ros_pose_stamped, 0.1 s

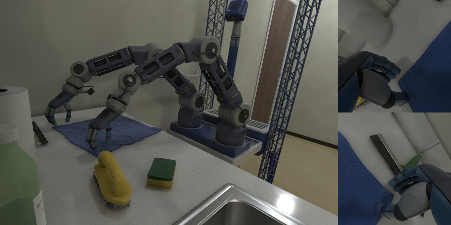R 862 -261 945, 0 0 -100, 99 14 0, 35, tips 13 16 104, 18 64 105, 3 63 105, -10 64 102. L 826 9 945, 0 0 -100, -99 -15 0, 36, tips 13 -15 104, 18 -63 105, 3 -64 105, -10 -64 102. Camera 1083 568 1245, -68 -67 -30, -72 69 7
right_pose: {position: {x: 0.8618, y: -0.2610, z: 0.9445}, orientation: {x: -0.655, y: -0.756, z: -0.001, w: 0.000}}
right_gripper: {position: 0.0353}
right_thumb: {thumb_x: 0.0127, thumb_y: 0.0155, thumb_z: 0.1040}
right_index: {index_x: 0.0176, index_y: 0.0636, index_z: 0.1053}
right_middle: {middle_x: 0.0034, middle_y: 0.0634, middle_z: 0.1049}
right_ring: {ring_x: -0.0104, ring_y: 0.0645, ring_z: 0.1023}
left_pose: {position: {x: 0.8258, y: 0.0093, z: 0.9446}, orientation: {x: -0.757, y: 0.653, z: -0.001, w: 0.001}}
left_gripper: {position: 0.0358}
left_thumb: {thumb_x: 0.0129, thumb_y: -0.0151, thumb_z: 0.1043}
left_index: {index_x: 0.0176, index_y: -0.0632, index_z: 0.1053}
left_middle: {middle_x: 0.0035, middle_y: -0.0638, middle_z: 0.1050}
left_ring: {ring_x: -0.0104, ring_y: -0.0645, ring_z: 0.1022}

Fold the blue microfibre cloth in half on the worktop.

right_pose: {position: {x: 0.8640, y: -0.2621, z: 0.9393}, orientation: {x: -0.655, y: -0.756, z: -0.001, w: 0.000}}
right_gripper: {position: 0.0356}
right_thumb: {thumb_x: 0.0130, thumb_y: 0.0153, thumb_z: 0.1039}
right_index: {index_x: 0.0176, index_y: 0.0634, index_z: 0.1052}
right_middle: {middle_x: 0.0034, middle_y: 0.0637, middle_z: 0.1048}
right_ring: {ring_x: -0.0105, ring_y: 0.0644, ring_z: 0.1023}
left_pose: {position: {x: 0.8288, y: 0.0094, z: 0.9395}, orientation: {x: -0.757, y: 0.653, z: -0.001, w: 0.001}}
left_thumb: {thumb_x: 0.0130, thumb_y: -0.0148, thumb_z: 0.1043}
left_index: {index_x: 0.0176, index_y: -0.0632, index_z: 0.1054}
left_middle: {middle_x: 0.0035, middle_y: -0.0632, middle_z: 0.1052}
